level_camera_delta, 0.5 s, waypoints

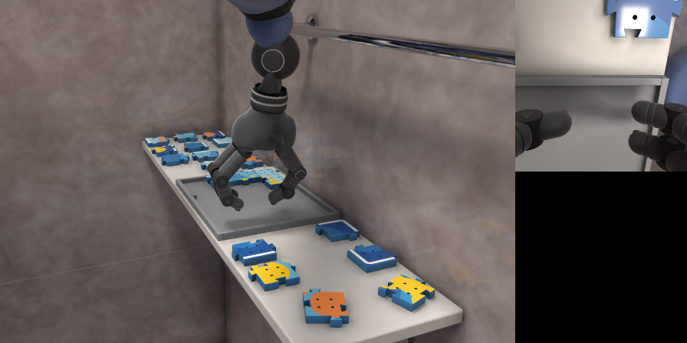R -6 352 851, -13 98 11, -93 -8 -35, 53, tips 0 -38 162, 15 36 163, -15 37 163. Base. Camera 403, 0 33 94, 100 0 0

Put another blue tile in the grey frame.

R515503414488414488499t500501500i500500500m500499500 B500500500
